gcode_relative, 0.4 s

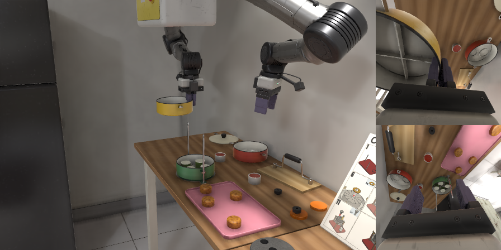R 238 -207 304, -9 11 -99, -80 -59 0, 70. L 134 177 254, 0 0 -100, 100 -7 0, 6. Base. Camera -415 -1140 562, 36 89 -27, 93 -38 -1

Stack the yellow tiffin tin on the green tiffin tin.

T2 G91 G1 X13.5 Y-87.9 Z23.5 A0.0 B0.0 C0.0 S0.4
